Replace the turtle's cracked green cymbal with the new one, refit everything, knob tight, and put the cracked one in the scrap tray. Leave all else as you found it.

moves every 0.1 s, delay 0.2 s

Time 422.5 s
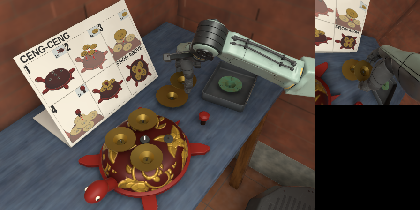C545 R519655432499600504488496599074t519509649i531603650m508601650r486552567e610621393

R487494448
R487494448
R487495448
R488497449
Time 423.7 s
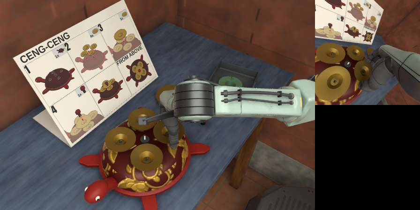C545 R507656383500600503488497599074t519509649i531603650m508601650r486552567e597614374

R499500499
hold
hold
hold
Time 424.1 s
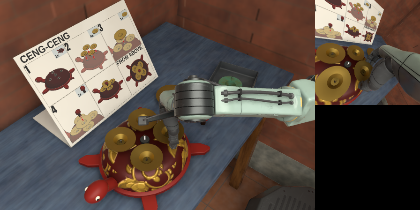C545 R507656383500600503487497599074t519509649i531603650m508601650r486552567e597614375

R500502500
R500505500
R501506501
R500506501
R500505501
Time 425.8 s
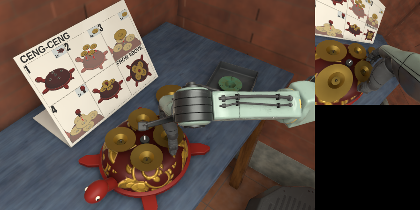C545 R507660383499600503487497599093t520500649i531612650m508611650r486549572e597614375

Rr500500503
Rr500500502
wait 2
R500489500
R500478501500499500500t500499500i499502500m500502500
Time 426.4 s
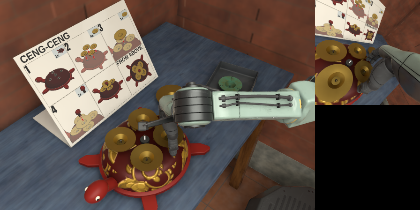C545 R507660383499600503487497599095t519499649i531613650m508612650r486548579e597614375

R501476506500495500500t500495500i499505500m500506500
R502482515500489500500t500492500i500509500m500509500
R503490531500480500500t500490499i500506500m500511500
R504498545500473500500t500493499i500506499
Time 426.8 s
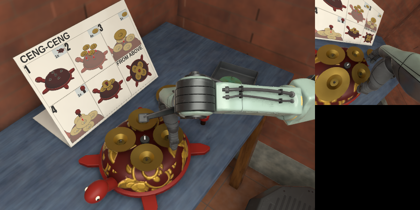C545 R507653384499600503484497599098t519497649i531615650m508614650r486548579e598614375

R504504551500470500500i500504499
R504508550500469501500
R504511547501470501500
R503511545501472501500
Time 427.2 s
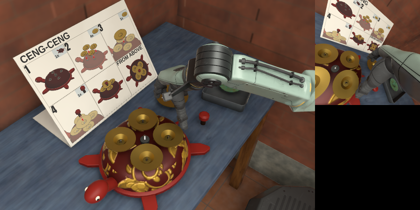C545 R508651402499600502449498586115t519487648i531624649m508625650r486548579e609620384

R503512543500474501500
R503514540500475501500
R504516537500476501500
R503519534500476501500
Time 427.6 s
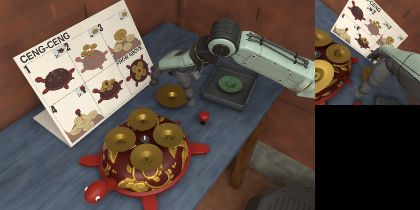C545 R510656421498600501418498557115t519487648i531626649m508625650r486548579e618623393

R502524532500476501500
R502527528500478501500
R501527519500482501500
R500524510500487501500
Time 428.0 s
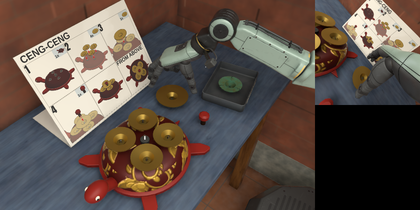C545 R511664437497600501403497522115t519487648i531625649m508625650r486548579e619623400

R501515503
R501504501500499501500
hold
R500500500500500500500
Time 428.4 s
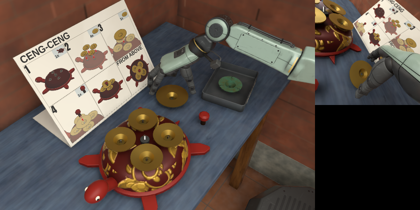C545 R511674442497600500400497503115t519487648i531625649m508625650r486548579e617622404

R500501500
R500505500
R500510501
R501512501
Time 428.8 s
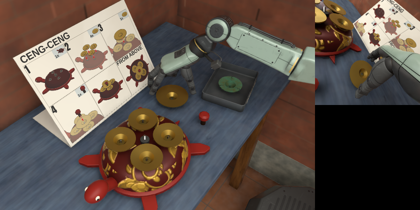C545 R511674442496600500400496502115t519487648i531625649m508625650r486548579e617622404

R501510501
R500507500
hold
hold
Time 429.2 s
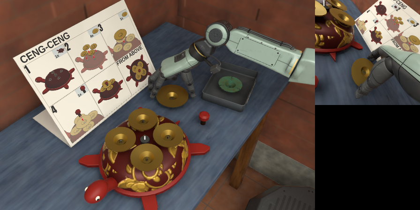C545 R511679443496600500400496502115t519487648i531625649m508625650r486548579e617622404

hold
Rt500507501i500494501m500497500
Rt500509501i500491501m500493500
Ri500489501m500490500
Rt500505500i500496500m500495500
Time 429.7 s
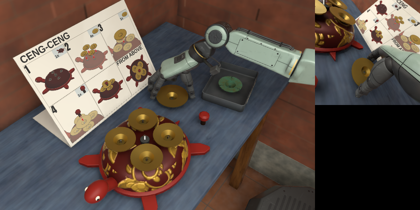C545 R511679442496600500400496502113t519491648i531622650m508624650r486548579e617622404

Rt500502501i499500500m500501500
Rt501516502i499496501m500496500r500500498
Rt501530502i499488502m500489500r500500496
Rt501538501i499482502m500482500
Ri499481502r500500496
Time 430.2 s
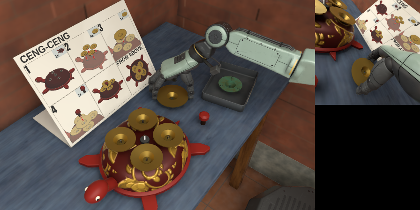C545 R511679442496600500400496502104t520496649i530618650m508619650r486548579e617622404

Rt501535500i499480502m500481500r500500497
Rr500500497
Rt502536500r500501497
hold
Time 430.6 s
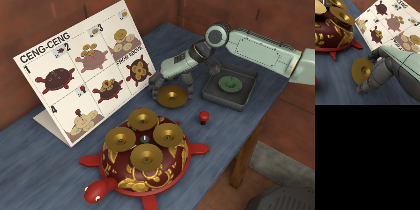C545 R511679443496600500400496502102t519497649i531617650m507618650r486548574e617622404

Rr500501497
hold
R500497500r500501497
R500493499
R500492500
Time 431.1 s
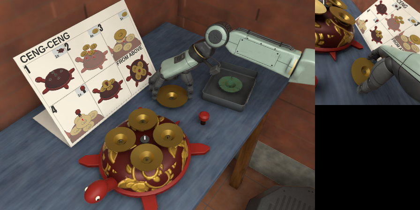C545 R511679443496600500400496502102t519497649i532618650m507618650r486549570e617622404

R500495500i497481502r500502499
R500497500
hold
hold
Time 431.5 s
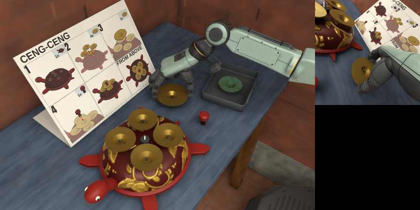C545 R511677442496600500400496502102t519497649i532618650m507618650r486551568e617622404

R500488500500499500500
R499475498
R496464490500498500500
R493459480500497500500
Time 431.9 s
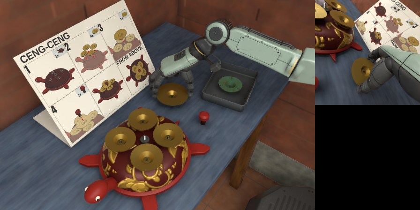C545 R511675442496600500400496502102t519497649i531618650m507618650r486552567e617622404

R489461471500497500500
R487466464500497499500
R485473460499496499500
R484478458499496500500i497480502m502483500
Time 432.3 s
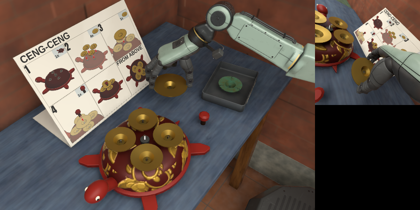C545 R508659435496600500400496498102t519497649i531618650m507618650r486552567e615621403

R485482456500497500500
R485485454500497500500
R484489453499496500500
R484492453499496500500
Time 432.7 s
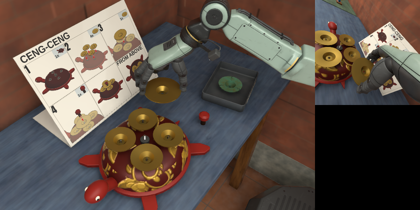C545 R501649416497600500400497494102t519497649i531618650m507618650r486552567e610620399

R483496454499497500500
R484500456500497501500
R487505461500497501500
R490510470
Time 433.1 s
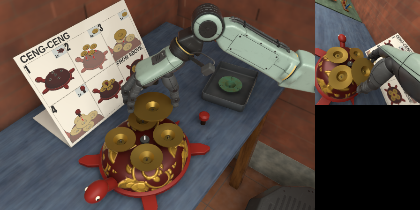C545 R494646396497600499401497488102t519497649i531618650m507618650r486552567e605619393

R495513484499499501500
R499514495499499500500
R501509501
hold
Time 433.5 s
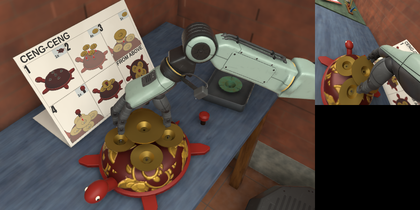C545 R490651382497600500401497485102t519497649i531618650m507618650r486552567e603618389

hold
hold
R501502500
R501505500
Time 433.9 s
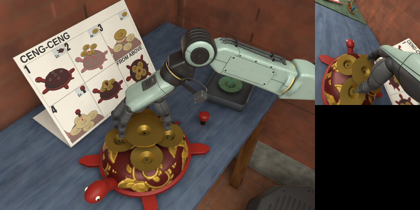C545 R490653382497600499401497485102t519497649i531618650m507618650r486552567e603618389

R501507500t501535500
R500507500
R500506500
R500506500t500526501i498485502m502487500
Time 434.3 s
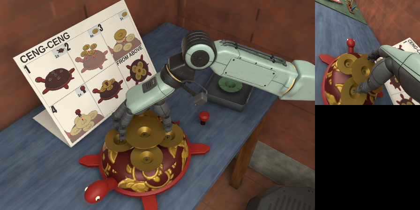C545 R490655382497600499401497485102t519497649i531618650m507618650r486552567e604618389

R500504500t500509501i499495501m501496500
Rt500499500i500501500m500501500
hold
Ri500501500m500501500
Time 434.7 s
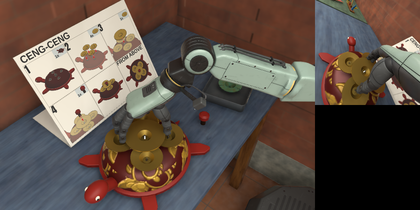C545 R490658382497600499401497485102t519496649i531618650m508618650r486552567e604618389

Rt500500501i500501500m500501500
Rt500498500i500503500m500503500
Rt501494499i500505500m500506500r500498503
Rt501494498i500505499r500497507
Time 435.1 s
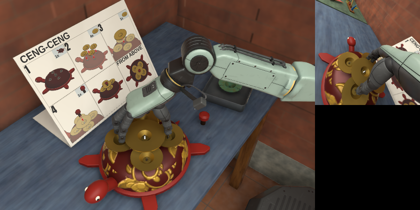C545 R490658382497600499401497485107t519494649i531620650m507620650r486552567e604618389

Rr500497508
Rm501501500r500498508
Rr500500506
Rr500500504
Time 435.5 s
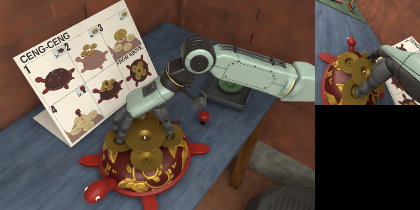C545 R490658382497600499401497485115t520488648i531625649m508625650r486549573e604618389

hold
hold
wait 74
R500489500t500503501i499497501m500497500
R501479502t500505502i499495501m500499500
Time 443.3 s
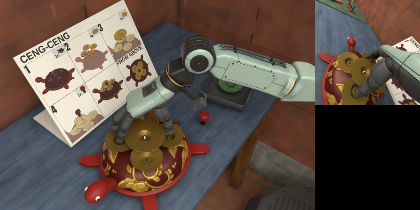C545 R490658382497600499401497485115t520487647i531626649m508625650r486548580e604618389

R509477508500499500500i500495501m500496500
R520483515500498500500t500507502i500497501m500499500
R529489521500498500500t500516503i500494502m500494501r500500498
R535494525500498499500t500502500i500497500m500499500r500500501
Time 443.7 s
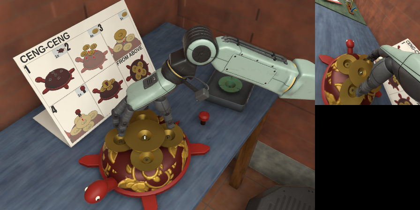C545 R491651384496600499401496485112t520491649i530621650m508624650r486548580e604618389

R538499526500497498500t500501498i500494499m500496499r500500501
R538503526500497498500t500500498i500494499m500494499r500500501
R538506526500498499500t500506499i500491500m500491500
R537508525500498499500t499509500i500490500m500489500
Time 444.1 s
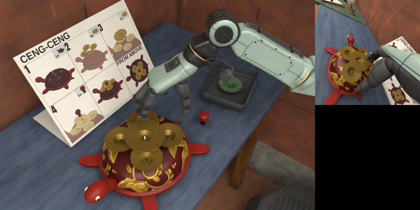C545 R506648394496600499402496481100t520498650i531615651m508620650r486548580e615622392

R536512524500497499500t500510500i500490500m500489500
R534516524500497498500t500511500i500491500m500489500
R532522523501497498500t500510500i500490500m500489500
R529528520t500510500i500489500m500489500
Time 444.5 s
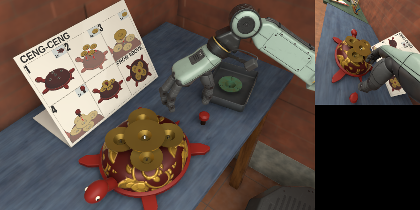C545 R522651405497600499403497477080t519507649i530604650m508607650r486548580e628626393

R521530514500498499500t500509500i500490500m500489500
R510528507t500508500i500496500m500495500
R503517502t500502500i500497500m500495500
R501506501t500502500
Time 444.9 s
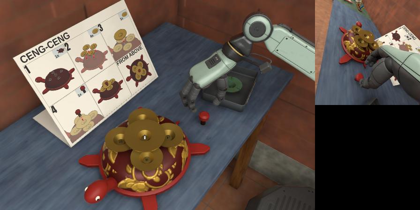C545 R534662414498600499404498474055t520519649i530591650m508594650r486548580e638627391

Rt500506499i500495499m500495499r500500499
Rt500501500i500500499m500499500r501500500
R500500500i500501500r500500501
R500505500t500498500r500500501
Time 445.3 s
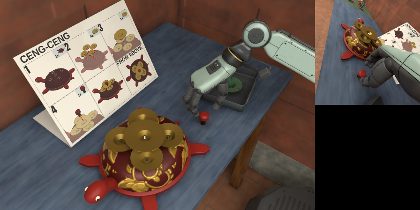C545 R535667414499600499404498473046t520523649i530588650m508589650r486548580e639627391

R500510501
R500512501
R500512500
R500512500
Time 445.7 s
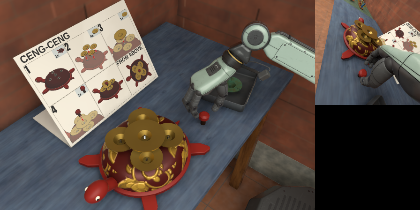C545 R535669415499600499404498473046t520524649i531589650m508588650r487548580e639627391

R500511501
R500507501
hold
hold
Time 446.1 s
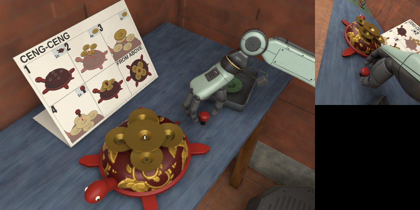C545 R535674415499600499404498473046t520524649i531589650m508588650r487548580e639627391

Rt500502500i500498500m500498500
Rt500505500i500494500m500495500
Rt500509500i500491500m500492500
Rt500511500i500489500m500490500
Rt500510500i500494500m500489500
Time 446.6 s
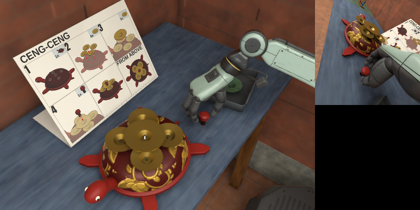C545 R535675415499600499404498473040t520527649i531585650m508585650r487548580e640627391

Rt500501500i500499500m500495500
Rt500505499i500495499m500498499r500500499
R500497500t501517495i499490497m500494497r500500497
R501494500t502524493i498487496m499491496r500500496
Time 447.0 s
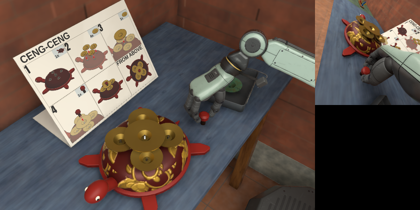C545 R535675415499600499404498473028t520531649i531579651m508577651r487548580e640627391

R501492500
R501493500t503523493i498487496m499489496r500500496
R500495500t503524493i498486496
R500498500r500500497
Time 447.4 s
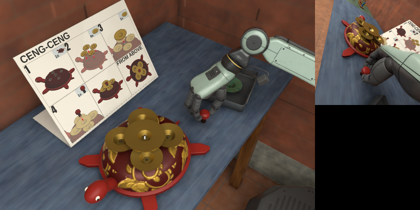C545 R535672415499600499404498473025t519534648i531578650m508577650r487548576e640627391

Rt503525492r500501497
Rt504526492i498485496r500501497
R500498500500499500500t504527491m500489495r500501497
R499488500500494500500i498484495m500488495r500501497
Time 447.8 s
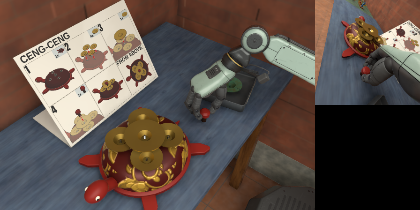C545 R535671415499600499404498473025t519534648i531578650m508577650r487549572e640627391

R497475499500488500500t504528491r500501497
R490464494500479500500t504529490i497483495m500487495
R483458488500471500500t504531489i497482494m499486494r500501498
R474459481500467499500
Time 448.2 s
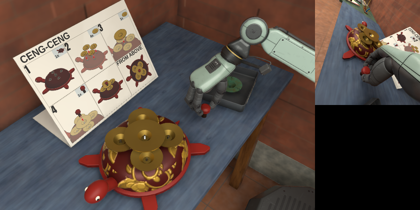C545 R534664414498600499408498461025t519534649i531578650m508576649r487550568e637627392

R466465476500466499500
R462472473499467499500
R460478472499467499500
R461485473499469500500
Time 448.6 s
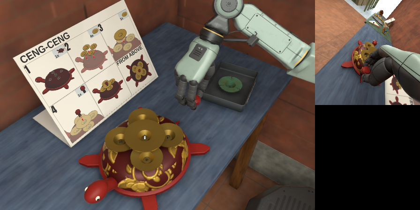C545 R522648406499600500437499422024t519534648i531578650m507576649r487551567e615622401

R463490475499471500500
R467494477499475500500
R470497480499479501500
R473498482500481501500
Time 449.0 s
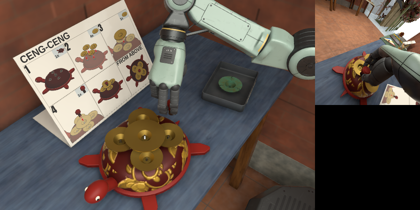C545 R505642394501600499479499402024t519534648i531578650m507576649r487551567e590609403

R476499483500482501500
R480502486500485501500
R484506489500487500500
R486507489500488500500
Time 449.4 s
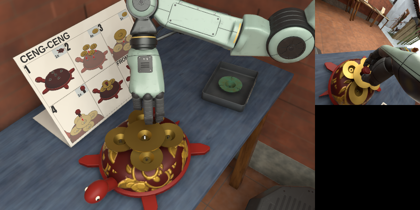C545 R494642386501600498508498400024t519534648i531578650m507576649r487551567e573595401

R489508492500490501500
R495512495500494501500
R499512498
R500506500
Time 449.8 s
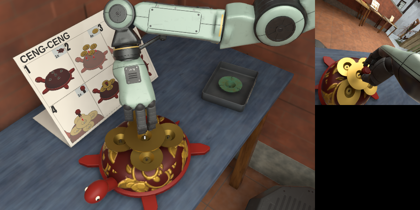C545 R488646382501600499524498403024t519534648i531578650m507576649r487551567e562582399

R500501501500500501500
hold
hold
R501501500t504531489i497481494m500487495
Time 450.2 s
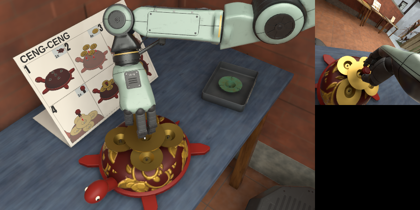C545 R489649381501600499525499403024t519534648i531578650m507576649r487551567e561581399

R502502500
hold
hold
R501503499
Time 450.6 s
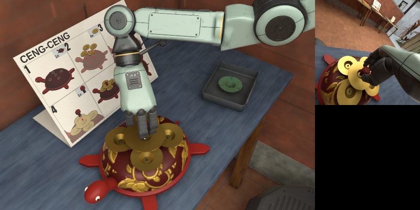C545 R489649381501600499525499403024t519534648i532578650m507576649r487551567e561582399

R501507499
R501508499
R500507500
hold
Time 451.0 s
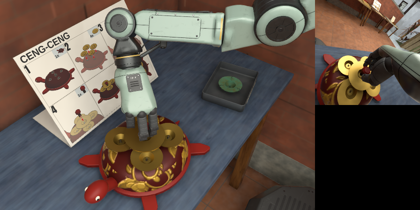C545 R489651381501600499525499403024t519534648i532578650m507576649r487551567e562582399

hold
hold
R502501500500509500500
R501501500500519500500
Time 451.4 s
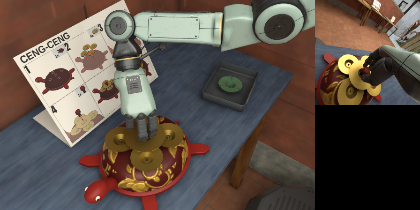C545 R489652381501600498525498403024t519533649i532577650m507576649r487551567e561581399

R502501499500523500500
R502501499500524500500
R502501499500527500500
R502501499500531500500
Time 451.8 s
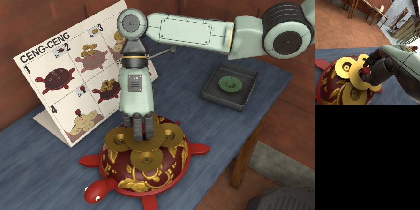C545 R489652381500600498498498400024t518533649i532576650m507576649r487551567e568591399

R502501499501534500500t507532489m500488495
R502501499501536500500
R502501499500537500500
R502501499500538501500
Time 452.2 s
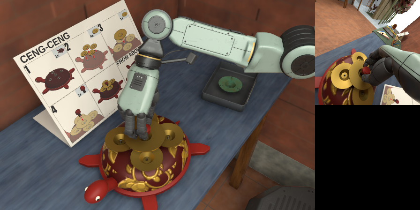C545 R489652382500600499452499412024t518533649i532576650m507576649r487551567e582604398

R502501498500536500500
R502501498500535500500
R501501498501534500500
R501501498501533500500
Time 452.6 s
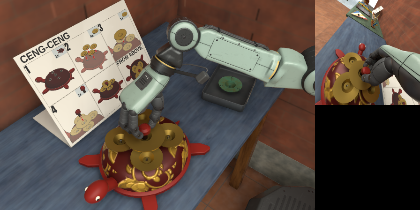C545 R489652382499600498413498450024t518533649i532577650m507576649r487551567e595614393

R501501498501533500500
R501501498501533500500
R501501498500533500500
R500501498500533500500
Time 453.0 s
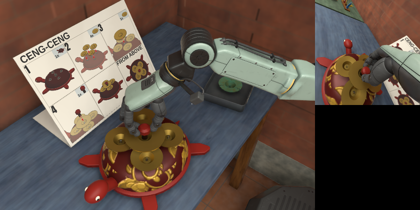C545 R490652382498600499400498498024t519533649i532577650m507576649r487551567e602618388

R500501498501533499500
R500501498501534499500
R500501498500536500500
R500501498500537500500t507533488i496481493
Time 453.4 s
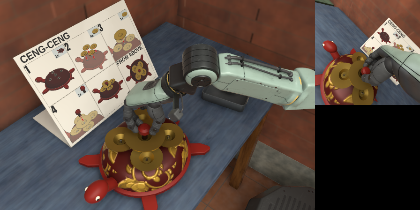C545 R490652382498600500412499547024t519533649i532577650m507576649r487551567e602617383

R499501498500538499500
R499501498500540499500
R499500498501540499500
R499500499501538499500
